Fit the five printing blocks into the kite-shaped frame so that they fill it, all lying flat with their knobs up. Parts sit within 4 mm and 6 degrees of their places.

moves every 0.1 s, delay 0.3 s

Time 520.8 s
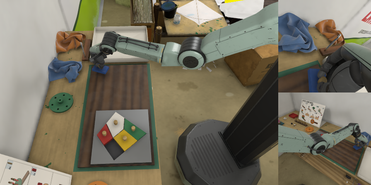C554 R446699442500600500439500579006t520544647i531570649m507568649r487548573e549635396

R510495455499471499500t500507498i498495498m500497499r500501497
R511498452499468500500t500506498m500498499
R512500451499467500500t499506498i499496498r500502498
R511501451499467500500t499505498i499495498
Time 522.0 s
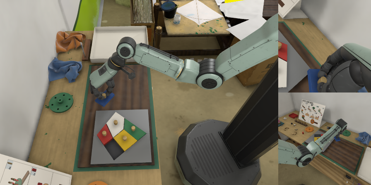C554 R459692386499600501408500460007t519543647i531570649m507568649r487552567e568652385

R511500451499467499500t500509498
R511500451499467499500t500508498i498494498
R511499451499467500500t500507498
R511500452499468500500t500506498i499496499m501498499
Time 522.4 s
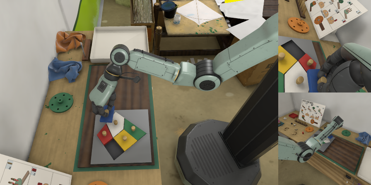C554 R464692364500600501438500421007t519543648i531570650m507568649r487552567e564650381

R510501454499470499500t500505499i499497499m501499500
R508504460500474499500t500504499
R507508468500479499500i499497499
R505515479499486499500t500503499i500498499m500499499r500500501
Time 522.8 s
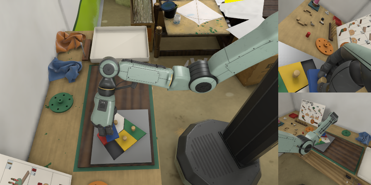C554 R469692343499600500482500402008t519543648i531570650m508568649r487552567e556645374

R503520488499492500500t500502499r500499502
R502514495500496500500t500501499m500500499r500499503
R501505498500499500500t500503499i499497499m500499500
Rt501508498i499496499m500497499
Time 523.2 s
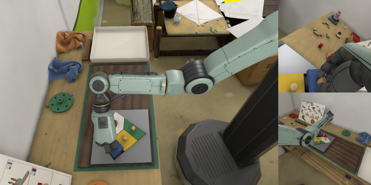C554 R472697331500600500510500401009t519542648i531571650m508569650r487552568e549638368

Rt501514496i499493498m499494498r500500499
R500500501499501500500t502516495i498492497m499493497
R500502501498504500500t501514496r500501498
R500504501497507501500t501512497i498492498
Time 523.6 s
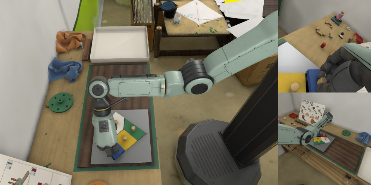C554 R472700330500600500512500401009t519542648i531570650m508569650r487551570e548637367

R500505500498506501500t501511497i499493498m500495498
R500505500t501509497r500500499
R500504502t501507498i499496499m500497499
R499502505t501504499i499497499m500498499
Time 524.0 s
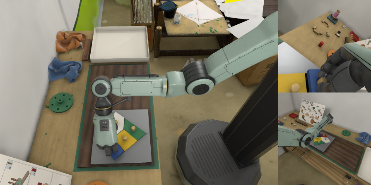C554 R472701330499600497505497400007t518543648i530570650m507568649r487552568e551639368

R499501505t501503499i500498499r500500501
R500501503t500502499i500498499m501499499r500499502
R500504501t500501500m501500500r500499503
R500506500t501503499m500499500r500499503
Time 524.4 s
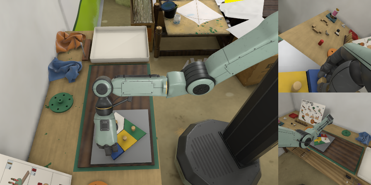C554 R471702332499600497504497400008t519542648i530570650m508569650r487551567e551640369

R500505498t501507498i499496499m500497499
R500504497t501508498r500500499
Rr500501497
hold
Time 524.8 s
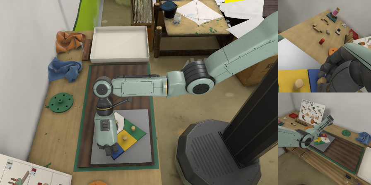C554 R472704332499600497504497400010t519541648i531570650m508569650r487550571e551640369

Rt501506498
hold
Rt501504499i499498499m500499500
Rt500501500i500499500
R500500500t500500501i500501500m500501500
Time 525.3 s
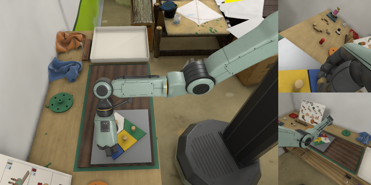C554 R472705331499600497504497400010t519541648i531570650m508569650r487551568e551640369

Rt500499500
R500499500i500501500m500501500
R500495500t500499499i500501500m500502500
R499490501t500497500i500503500m500504500
R498481505498503501500t501493500i500507500m500508500r500499503
R495473510496506503500t501490500i500510500m500511500r500499506
R492470519494511505500t501489500i500511500m500512500r500499506
R488469527492517508500t500489500i500511500m500512500r500499507
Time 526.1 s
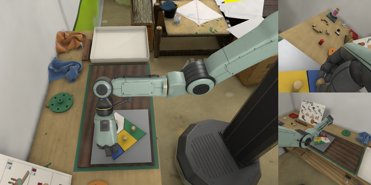C554 R471703331499600497505497400014t518539648i531572650m508571650r487551568e551640369

R485471535489522510500t500489500i500511500m500511500r500499505
R483473541487525512500t500493500r500499504
R481476544486527513500r500499502
R481478543486528513500
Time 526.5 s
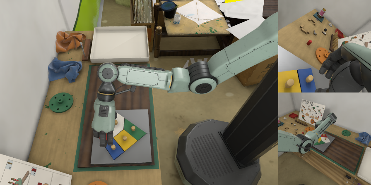C554 R467690339490599490488488401039t519527648i531585650m508585650r487550575e557645374

R481480542486528513500r500500501
R482483540487527513500
R484486534489523512500
R487489527491518510500
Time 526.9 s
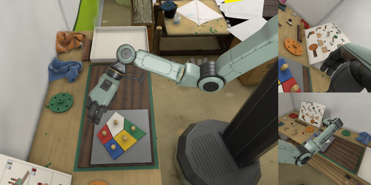C554 R458679357466592479456465417053t519520648i531592650m509593650r487548579e570654382

R491493519494513507500
R495496512497509504500
R497498505
hold
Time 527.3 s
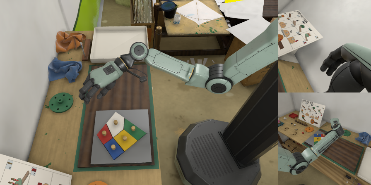C554 R451672371445581479440444444054t519520648i531592650m508593650r487549580e579658384

R500500500500500501500
hold
hold
hold
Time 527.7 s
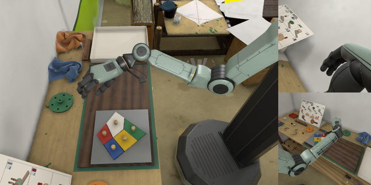C554 R449670374440578481437440450054t519520648i531592650m509593650r487549580e581659383

hold
hold
hold
hold
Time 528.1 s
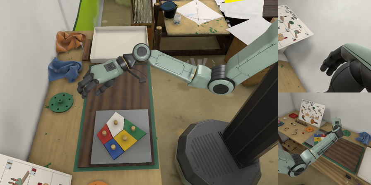C554 R449670375440578481438440450054t519520648i531592650m508593650r487549580e581659383

hold
hold
hold
hold
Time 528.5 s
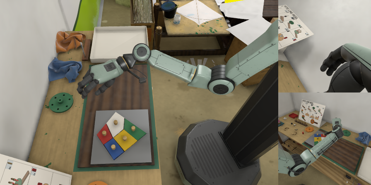C554 R449670375440578481438440450054t519520648i531592650m508593650r487549580e581659383

done
